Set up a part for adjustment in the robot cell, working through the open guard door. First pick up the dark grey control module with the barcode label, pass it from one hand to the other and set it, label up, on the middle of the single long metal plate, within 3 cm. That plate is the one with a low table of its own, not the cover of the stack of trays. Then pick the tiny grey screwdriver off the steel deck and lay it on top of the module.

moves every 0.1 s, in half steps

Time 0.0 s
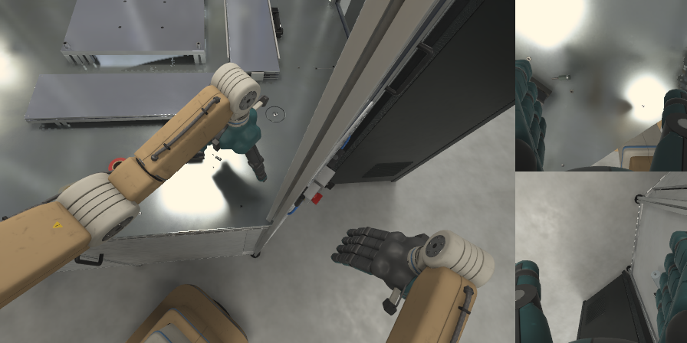C565 R590670260500600500423500564156t500404681i543593684m514593684r486593684l457593684e543611190 L496660335500600500577500436156t500597680i543407683m514407683r486407683l457407683e436611278

R497496495 L497496497
R497496497 L493496502500504500500
L485496508500508500500
L469496517500514500500
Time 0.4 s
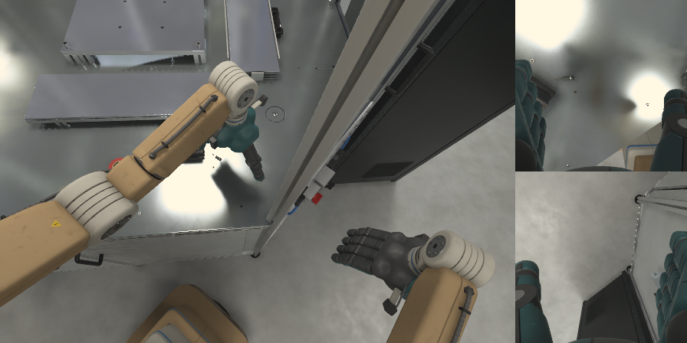C565 R590670259500600500423500564156t500404681i543593684m514593684r486593684l457593684e543611190 L494660337500600500574500433156t500597680i543407683m514407683r486407683l457407683e436611279

L455498527500524500500
L442498535499532497500
L431500542499536497500
L426498545500540500500
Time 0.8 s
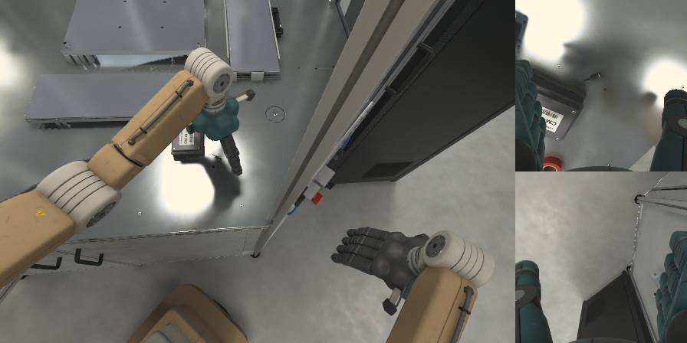C565 R590670259500600500423500564156t500404681i543593684m514593684r486593684l457593684e543611190 L481660346501600499555499416156t500597680i543407683m514407683r486407683l457407683e427611283

L425496547500540500500
L426496545500540500500
L426498545500540500500
L433498543500536500500
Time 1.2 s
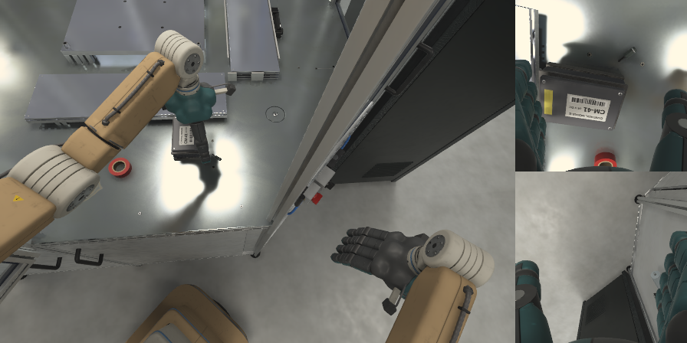C565 R590670260500600500423500564156t500404681i543593684m514593684r486593684l457593684e543611190 L465661357501600498526498403156t500597680i543407683m514407683r486407683l457407683e418607289

L441498537500532500500
L456496525502526501500
L470496513502516501500
L484496505502508501500
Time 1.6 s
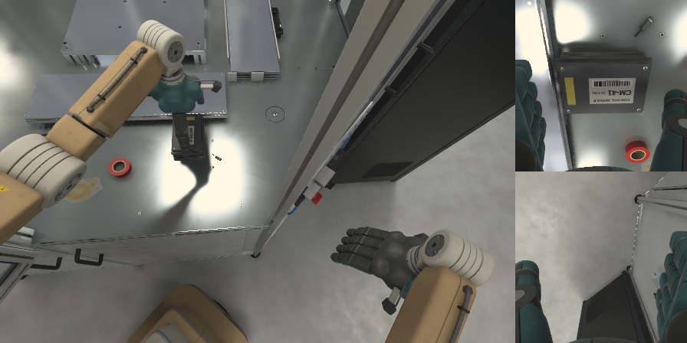C565 R590670260500600500423500564156t500404681i543593684m514593684r486593684l457593684e543611190 L457661363500600498509498400156t500597680i543407683m514407683r486407683l457407683e413604292

hold
hold
hold
Rt500506500i500494500m500494500r500494500l500494500 L496506492
Rt500511500i500489500m500489500r500489500l500489500 L494520492
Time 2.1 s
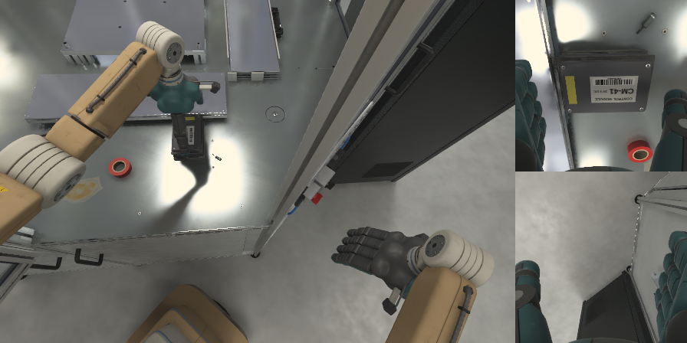C565 R590670260500600500423500564156t500407681i543589684m514589684r486589684l457589684e543611190 L456663363500600498509498400156t500597680i543407683m514407683r486407683l457407683e412604292

Rt500511500i500489500m500489500r500489500l500489500 L495532490
Rt500510499i500489500m500489500r500489500l500489500 L499532485
Rt500509499i500489500m500489500r500489500l500489500 L503520472
Rt500510499i500489499m500489499r500489499l500489499 L504504455498500499500
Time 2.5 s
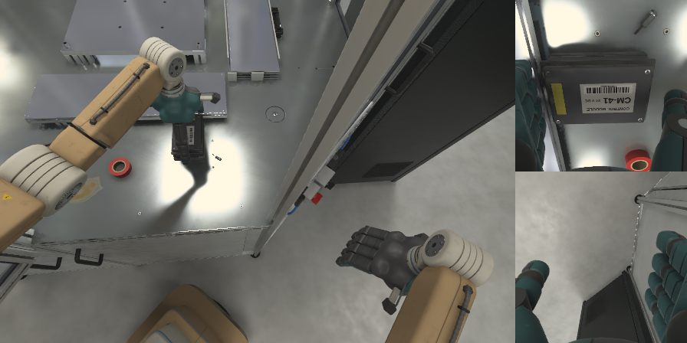C565 R590670260500600499423500564133t500418681i543577684m514577684r486577684l457577684e543611190 L456669360500600498509498400156t500597680i543407683m514407683r486407683l457407683e411609290

Rt500510499i500497499m500497499r500497499l500497499 L503496446
Rt500503500i500496500m500496500r500496500l500496500 L501494452496498501500
Rt500504500 L501498477492500499500
Rt500501500i500498500m500498500r500498500l500498500 L500500506492500499500
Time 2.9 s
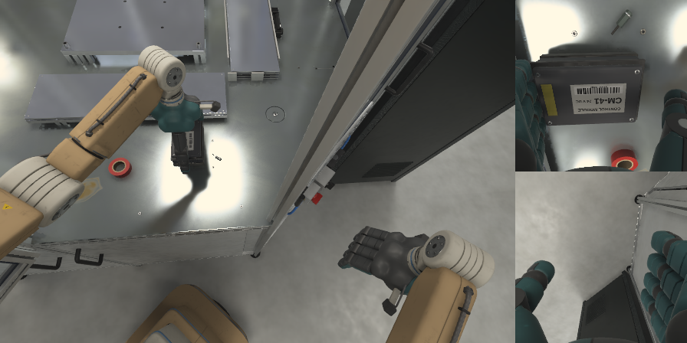C565 R590670259500600500423500564118t500426681i543570684m514570684r486570684l457570684e543611190 L456669352500600495509495401156t500597680i543406683m514406683r486406683l457406683e408614287

R492500499503500503500t500507501i500497500m500497500r500497500l500497500 L499510515492500499500
R483502501506500508500t500499500i500501500m500501500r500501500l500501500 L501516504494500498500
R472504497509498516500t500506500i500498500m500498500r500498500l500498500 L500508487496496499500
R461506497514498522500t500500499i500499500m500499500r500499500l500499500 L500496475496492499500
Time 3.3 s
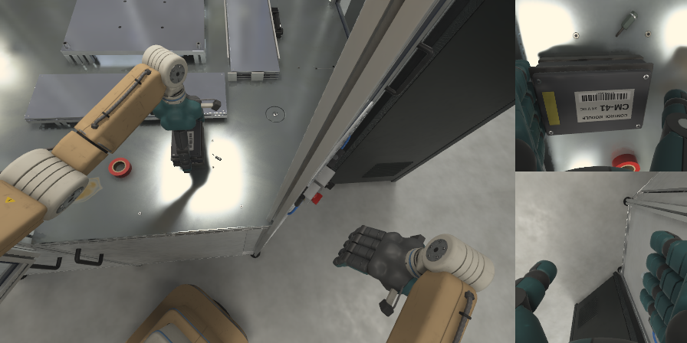C565 R585671261492600505423491563114t500429681i543569684m514569684r486569684l457569684e543612189 L457672353501600490511490401156t500597680i543406683m514406683r486406683l457406683e411611289

R449512500518498529500t500502500 L503490459494486500500
R440516503522496535500t500499500i500501500m500501500r500501500l500501500 L510488446492480499500
R434516503525496538500t500499500i500501500m500501500r500501500l500501500 L514488439491474497500
R427516503527496540500 L516488438491470495500
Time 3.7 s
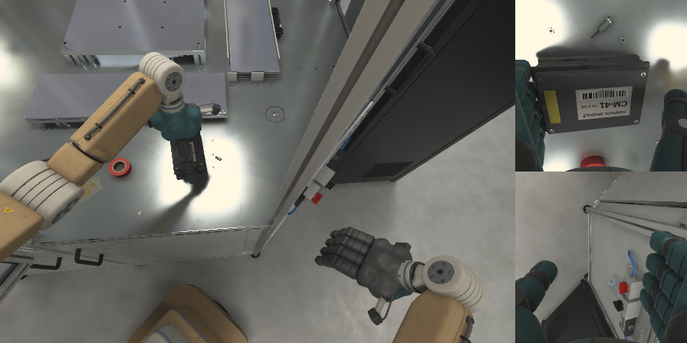C565 R572675262467592520427461557114t500429681i543569684m514569684r486569684l457569684e543617182 L459670342505599485527484405156t500597680i543406683m514406683r486406683l457406683e407616285

R427512503527496540500 L519490437492468493500
R428512501527498539500 L523494438494468492500
R427510499528500537500 L527496439497474491500
R425510496530500537500 L528496440499482491500l500501500
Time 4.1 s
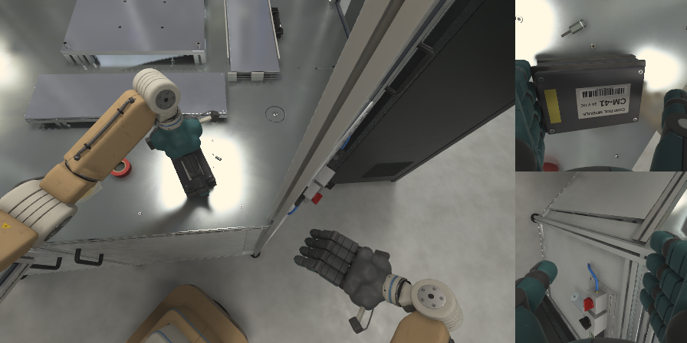C565 R555678264443574536441433545114t500429681i543569684m514569684r486569684l457569684e541624175 L464669329514598485546480413156t500597680i543406683m514406683r486406683l457406683e402624279

R425508496530500537500 L530496441501490492500
R425508496528502537500 L530498442503496492500
R423506497526504536500 L530498442503500492500
R422504495527504534500 L530498442502500494500
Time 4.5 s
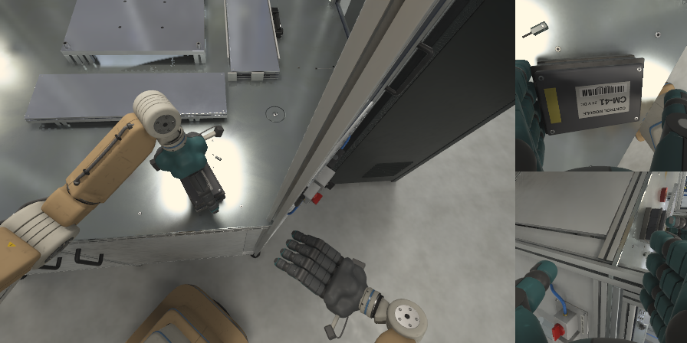C565 R538679264427547550463412530114t500429681i543569684m514569684r486569684l457569684e535632168 L471669317519597488548480415156t500597680i543406683m514406683r486406683l457406683e401631271

R420504494528504535500 L530498442502500494500
R420502494527506532500 L530498441503502492500
R423500496526508530500 L530496441503502492500l500502501
R428496495524506529500 L528498440503500492500
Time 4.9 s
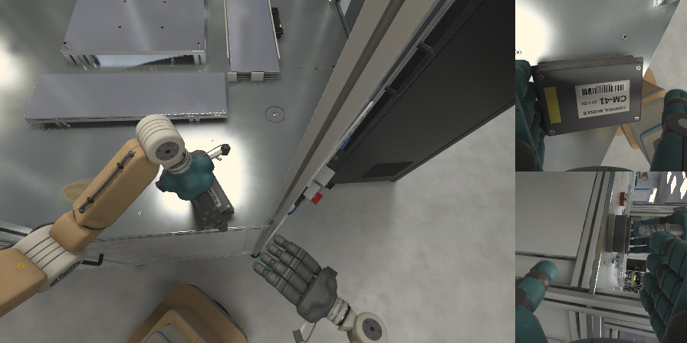C565 R522680264422518560486402512114t500429681i543569684m514569684r486569684l457569684e524640163 L477669305524597491547480414156t500597680i543406683m514406683r486406683l457406683e404638261

R439496494520506523500 L529498444503500492500
R451496496517506518500 L528498448502500494500l500501500
R463496496513504513500 L523498455501500496500
R476496496508502509500 L519498462501500496500
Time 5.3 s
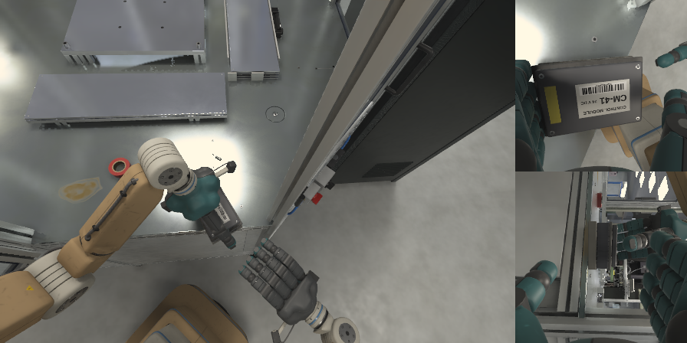C565 R512679263423501564499400501114t500429681i543569684m514569684r486569684l457569684e516643161 L483669295528596493546480414156t500597680i543406683m514406683r486406683l457406683e409643250

R489494496 L513498473501502496500
L509498480
hold
hold
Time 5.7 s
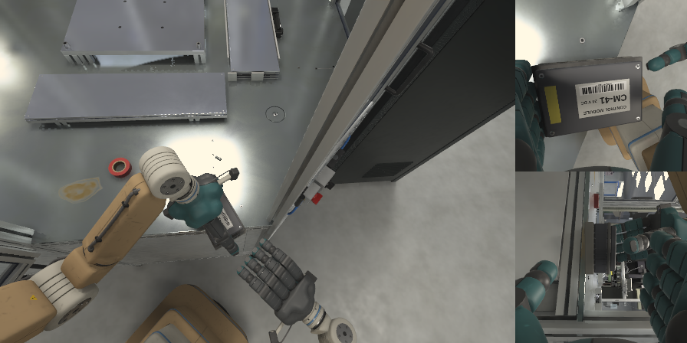C565 R511679263423500564500400500114t500429681i543569684m514569684r486569684l457569684e515644161 L484669292529595493545480413156t500597680i543406683m514406683r486406683l457406683e412644245

hold
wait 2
L499496497
L499494496
hold
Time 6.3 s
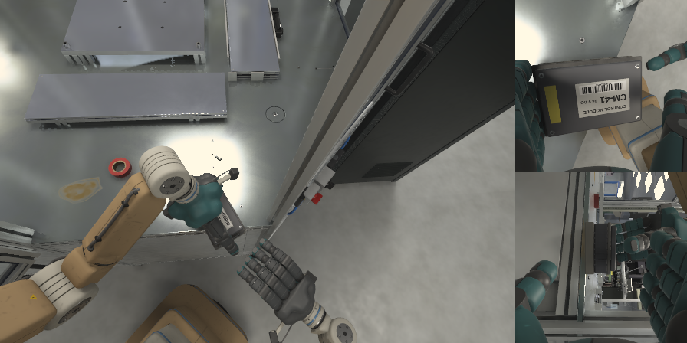C565 R511679263423500564500400500114t500429681i543569684m514569684r486569684l457569684e515644161 L484669292529595493545480413156t500597680i543406683m514406683r486406683l457406683e412644245

hold
hold
Rt500505500i500495500m500495500r500495500l500495500 L496494501
Rt500510500i500489500m500489500r500489500l500489500 L491490508
Rt500511500i500488500m500488500r500488500l500488500 L485482518501498496500
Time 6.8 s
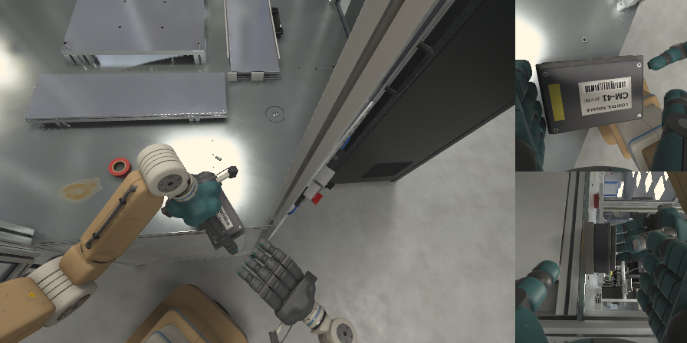C565 R511679263423500564500400500102t500434681i543562684m514562684r486562684l457562684e515644161 L483668293530595493545480413156t500597680i543407683m514407683r486407683l457407683e411644247

R498496499t500511500i500489500m500489500r500489500l500489500 L481474525502500494500
R492498504t500505500i500498500m500498500r500498500l500498500 L478466527503506491500
R484498509t500501500i500499500m500499500r500499500l500499500 L481462525504512489500
R475498517t500500499 L486468516510526489500
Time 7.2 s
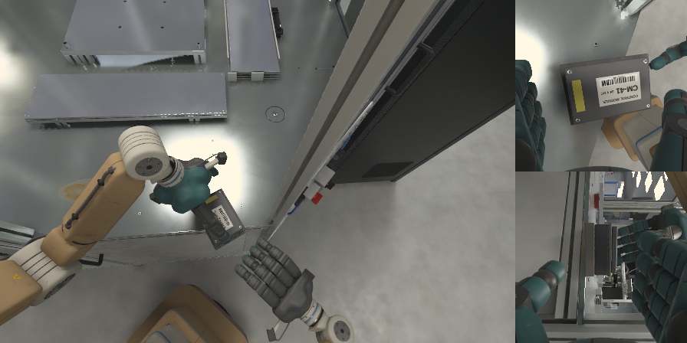C565 R509679265423500564500400500091t500440681i543556684m514556684r486556684l457556684e515643162 L480661299536593494538479410156t500597680i543407683m514407683r486407683l457407683e402641255

R468496525t500508500i500496500m500496500r500496500l500496500 L494478506516542491500
R463496530t500502500i500498500m500498500r500498500l500498500 L498488499519554494500
R462498532t500504500i500498500m500498500r500498500l500498500 L501492498520558496500
R460498531t500500499 L502492494523560495500
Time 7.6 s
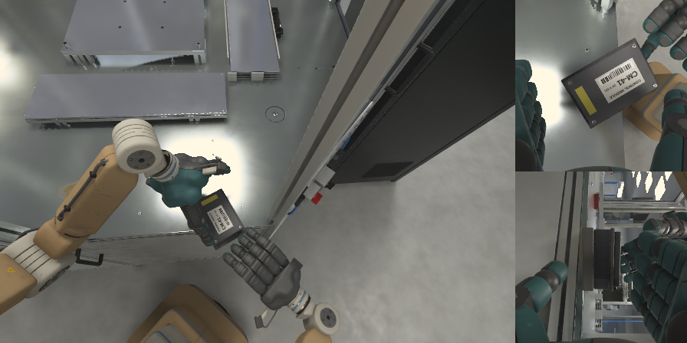C565 R501679272423500564500400500085t500443680i543554684m514554684r486554684l457554684e511643167 L479659300538592492497493400156t500597680i543407683m514407683r486407683l457407683e399639259

R463498528t500500499 L502492494523562495500
R467498523t500499500 L502492494523560495500
R472496520 L502492494523560495500
R478496516 L502492494523560495500
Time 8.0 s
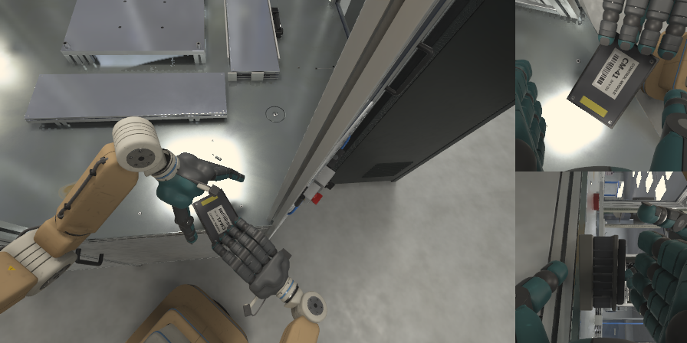C565 R494680278423500564500400500086t500443680i543554684m514554684r486554684l457554684e507642171 L479658299538592491452511413156t500597680i543407683m514407683r486407683l457407683e399639259

R482496511500498500500 L502492494520560496500
R487496508 L502492494520558496500
R492496506 L502492494520552496500
L502494494516540497500
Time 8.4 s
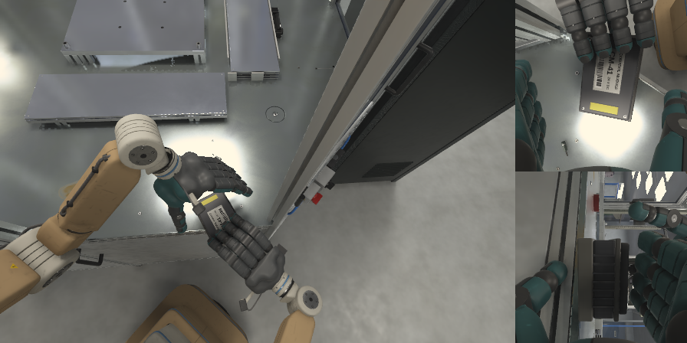C565 R492680280423500563500400500086t500442680i543554684m514554684r486554684l457554684e506641174 L480658298536593489424523439156t500597680i543407683m514407683r486407683l457407683e401638260

L501494496509526499500
L501496496504512499500
hold
hold
L499496497
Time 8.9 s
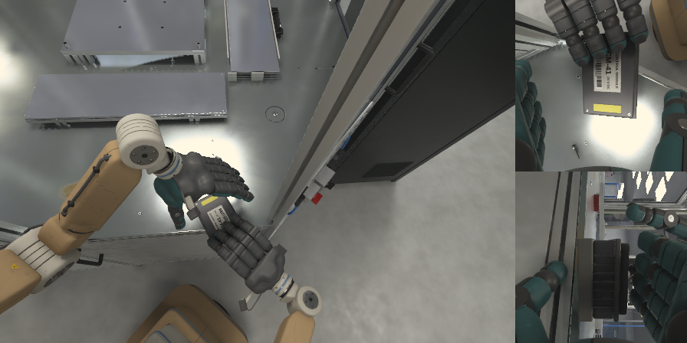C565 R492680281423500563500400500086t500442680i543554684m514554684r486554684l457554684e506641174 L480657298536593489417526450156t500597680i543407683m514407683r486407683l457407683e401638260

Rt500503500i500497500m500497500r500497500l500497500 Lt500497500i500503500m500503500r500503500l500503500
R499494496t500509500i500492500m500492500r500492500l500492500 Lt500491500i500509500m500509500r500509500l500509500
Rt500512500i500488500m500488500r500488500l500488500 Lt500488500i500512500m500512500r500512500l500512500
R499494496t500512500i500488500m500488500r500488500l500488500 Lt500489500i500512500m500512500r500512500l500512500
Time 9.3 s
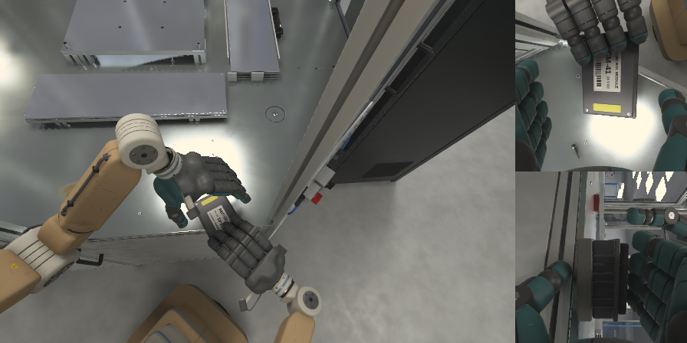C565 R492680280423500564500400500074t500448680i543547684m514547684r486547684l457547684e506641174 L480657298536593489417526450148t500589681i543415684m514415684r486415684l457415684e401638261

R499492497t500512500i500488500m500488500r500488500l500488500 Lt500490499i500511500m500511500r500511500l500511500
Rt500511500i500495500m500495500r500495500l500495500 Lt500491499i500504500m500504500r500504500l500504500
Rt500505500i500494500m500500499r500500499l500500499 Lt500497500i500504500m500504500r500504500l500504500
R499498496i500498499m500498499r500498499l500498499 Lt500496500
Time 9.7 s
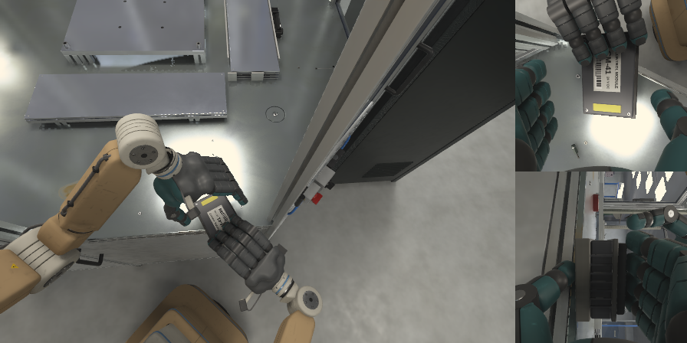C565 R492679281423500564500400500057t500457681i543540684m514540684r486540684l457540684e506641174 L480657298536593489417526450129t500579681i543425684m514425684r486425684l457425684e401638261

R499496496t500511498i500493499m500493499r500493499l500493499 Lt500497501
R499490496t500519495i500489498m500489498r500489498l500489498 Lt500499500
R502486494t500522494i500489498m500489498r500489498l500489498 Lt500497500i500501500m500501500r500501500l500501500
R505476491504500495500t500523494i500489498m500489498r500489498l500489498 L501498496t500491501i500504500m500504500r500504500l500504500
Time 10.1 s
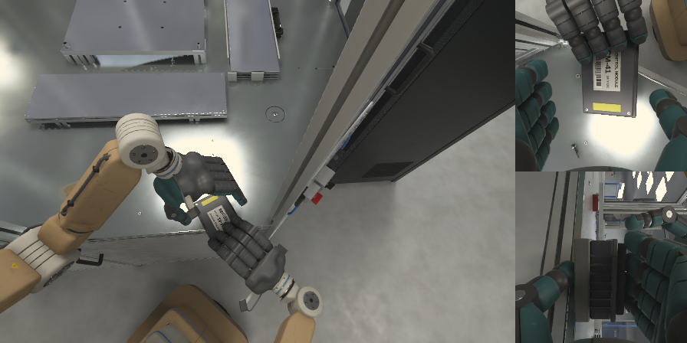C565 R492679280423500564500400500054t500458680i543538683m514538683r486538683l457538683e505642173 L480657298536593489417526450125t500577681i543426684m514426684r486426684l457426684e401638261

R509468491508500488500 L502500494t500500499i500500499m500500499r500500499l500500499
R511466487515500482500 L503506492t500495500i500503500m500503500r500503500l500503500
R511468485518500477500 L504514493t500503499i500499500m500499500r500499500l500499500
R511474485518500479500 L506520494i500499500m500499500r500499500l500499500
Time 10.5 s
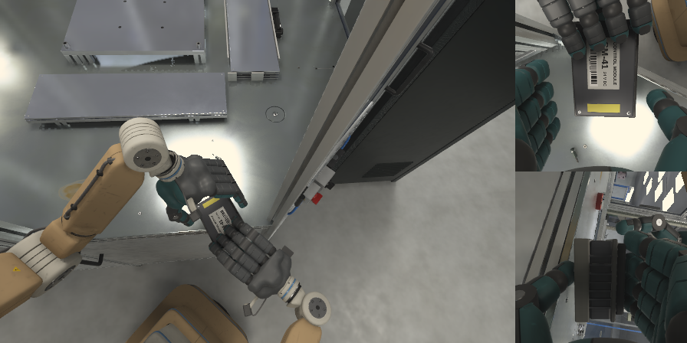C565 R495673278424507564483402491054t500457680i543537683m514537683r486537683l457537683e503644168 L481660298536593489417526450120t500574681i543428683m514428683r486428683l457428683e402639259

R508480490514500484500 L508524494
R504488495 L508524494
R501492498504500499500 L508520494
L506514494
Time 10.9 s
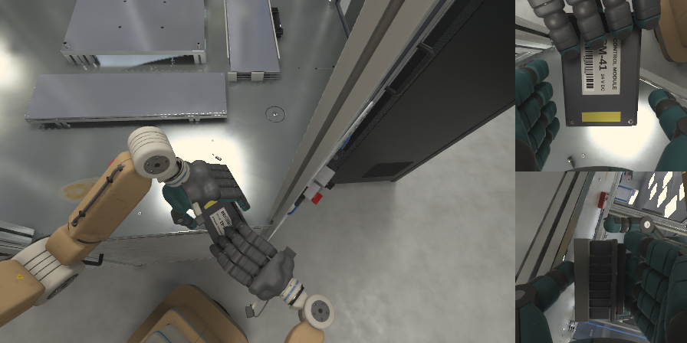C565 R496672277424509564477403487054t500457680i543537683m514537683r486537683l457537683e502645166 L483666297536593489417526450123t500576680i543427683m514427683r486427683l457427683e403641255

R499494496 L504508495
L501502496
R499494496504500501500
hold
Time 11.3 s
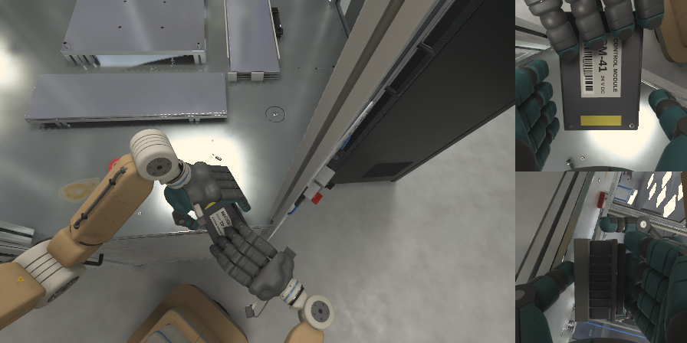C565 R496672277424509565478403487054t500457680i543537683m514537683r486537683l457537683e502645166 L483667297536593489417526450123t500576680i543427683m514427683r486427683l457427683e404641254

hold
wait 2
R499492496
R498490493
hold
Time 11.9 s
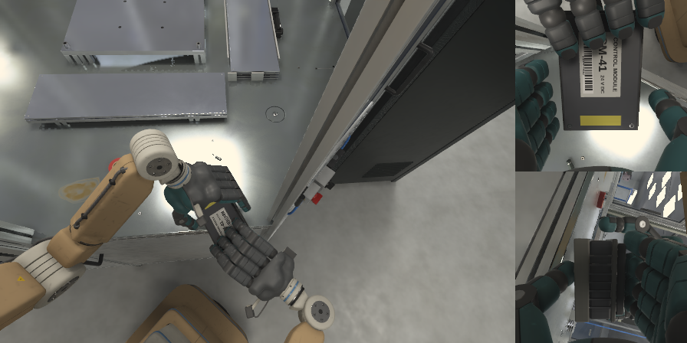C565 R496671277424509565478403487054t500457680i543537683m514537683r486537683l457537683e502645166 L483667297536593489417526450123t500576680i543427683m514427683r486427683l457427683e404641254

hold
hold
Lt500496500i500504500m500504500r500504500l500504500
Lt500491500i500510500m500510500r500510500l500510500
Lt500488500i500512500m500512500r500512500l500512500
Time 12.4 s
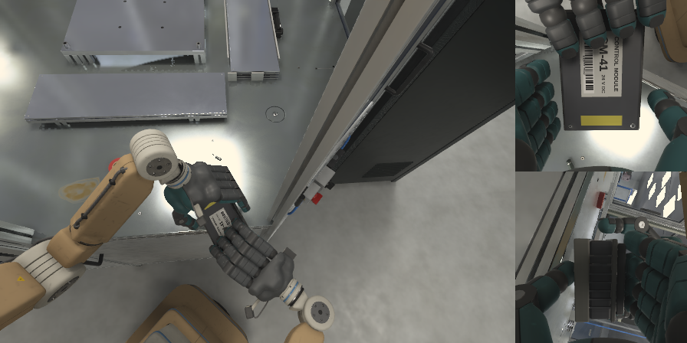C565 R496671277424509565478403487054t500457680i543537683m514537683r486537683l457537683e502645166 L483667297536593489417526450117t500573680i543431683m514431683r486431683l457431683e404641254

Lt500488500i500512500m500512500r500512500l500512500
Lt500488500i500512500m500512500r500512500l500512500
Lt500489500i500505500m500505500r500505500l500505500
Lt500501500i500501500m500501500r500501500l500505500
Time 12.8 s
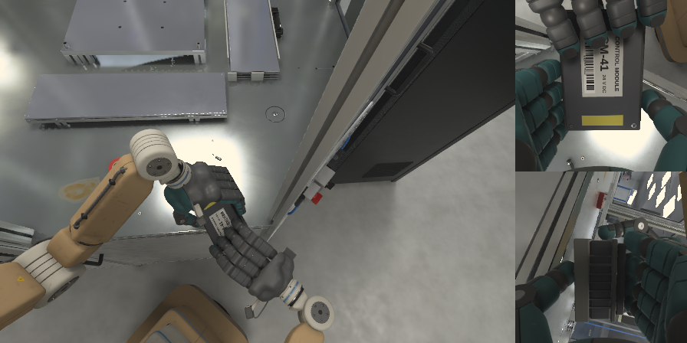C565 R496671277424509564478403487054t500457680i543537683m514537683r486537683l457537683e502645166 L483667297536593489417526450095t500563680i543443683m514443683r486443683l457443683e404641254

Lt500494500i500502500m500502500r500502500l500502500
Lt500485500i500507500m500507500r500507500l500507500
Lt500475498i500510500m500510500r500510500l500510500
Li500511500m500511500r500511500l500511500
Lt500475498i500512500m500512500r500512500l500512500
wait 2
R499496497500500500500t500515497i500494499m500494499r500494499l500494499
Rt500504500i500498500m500498500r500498500l500498500
Rt500499500i500501500m500501500r500501500l500501500
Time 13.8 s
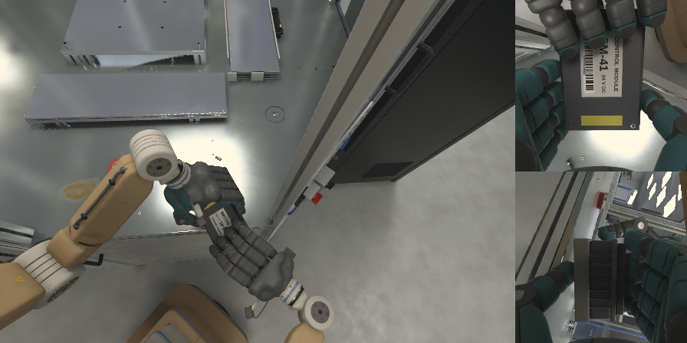C565 R495671277424509564478403487056t500456680i543538684m514538684r486538684l457538684e502645166 L483667297536593489418526450092t500561680i543443684m514443684r486443684l457443684e404641254

Rt500499500i500502500m500502500r500502500l500502500
Rt500499500i500502500m500502500r500502500l500502500
Rt500499500i500503500m500503500r500503500l500503500
Rt500494500i500508500m500508500r500508500l500508500
Rt500487500i500513500m500513500r500513500l500513500
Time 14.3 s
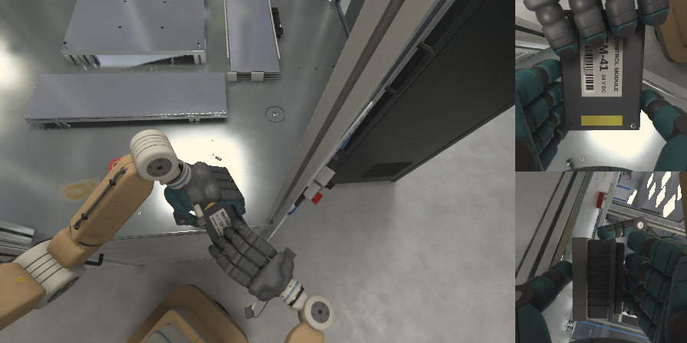C565 R495671277424508565478403487066t500452680i543543684m514543684r486543684l457543684e502645166 L483667297536593489417526450092t500561680i543443684m514443684r486443684l457443684e404641254

Rt500480500i500517500m500517500r500517500l500517500
Rt500485500
Rt500493500
L501494496500500500500
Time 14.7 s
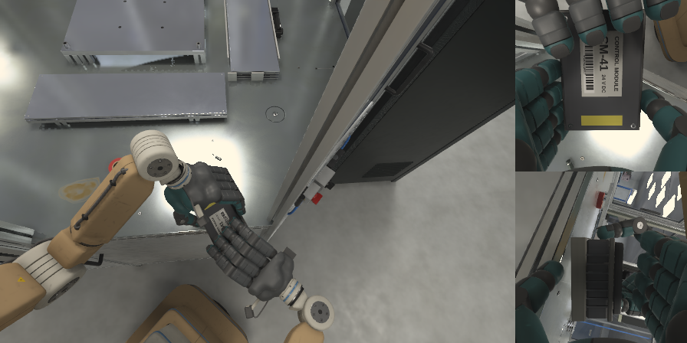C565 R495671277424508565478403487094t500438681i543558684m514558684r486558684l457558684e502645166 L483667297535593489417526450092t500561680i543443684m514443684r486443684l457443684e404642254

hold
R502498494
R504498493 L499492497
R511496487 L497492501
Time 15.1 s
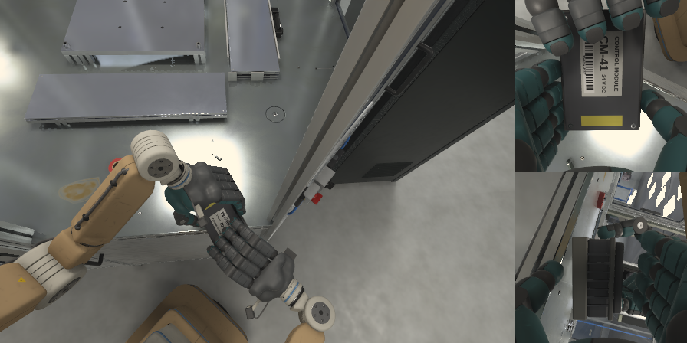C565 R496671276424509564478403487095t500438681i543558684m514558684r486558684l457558684e502645166 L483667297535593489417526450092t500561680i543443684m514443684r486443684l457443684e404642254

R520496479 L494490504
R534496469 L487490513497496501500
R545496460 L482490523494490504500
R554496453 L474492534490482511500
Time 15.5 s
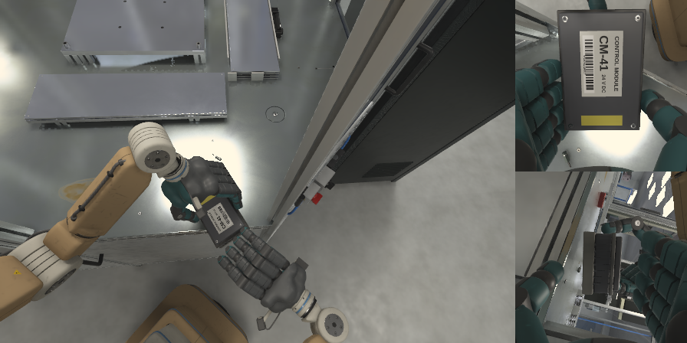C565 R503671271424509565478403487095t500438681i543558684m514558684r486558684l457558684e506646161 L481667300534593489419523447092t500561680i543443684m514443684r486443684l457443684e402640258

R559496448 L470494540486472516500
R565496446 L468496546481460519500
R565496446 L472494554481450519500
R557498449 L476488566487444515500
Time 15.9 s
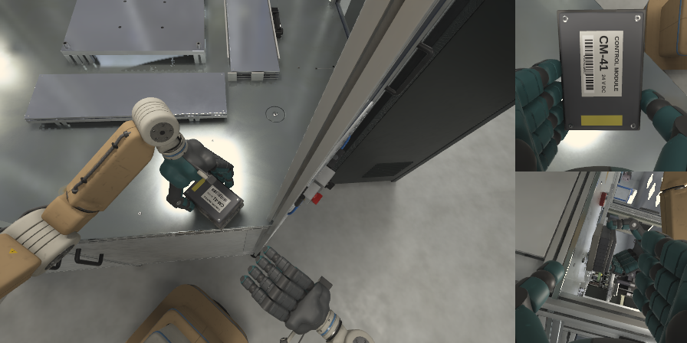C565 R518671258424509565478403487095t500438681i543558684m514558684r486558684l457558684e516645154 L473667313524596485440502420092t500561680i543443684m514443684r486443684l457443684e401633268

R546498456 L480482573492440510500
R532496468 L480476580497438503500
R520496479 L479470588501436498500
R508496490 L474468590503436497500
